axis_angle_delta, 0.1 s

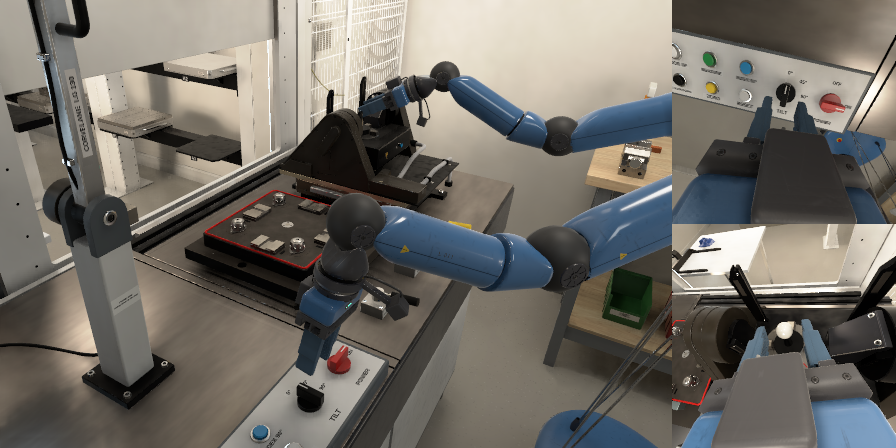R 898 -81 265, 86 20 -47, 22 -97 0, 49. L 593 678 128, 16 15 -97, 1 -99 -15, 33. Camera 312 1147 653, 42 -77 -49, -87 -49 4

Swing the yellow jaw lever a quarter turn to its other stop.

right position: -1.6 -0.5 1.0
left position: 0.0 0.0 0.0
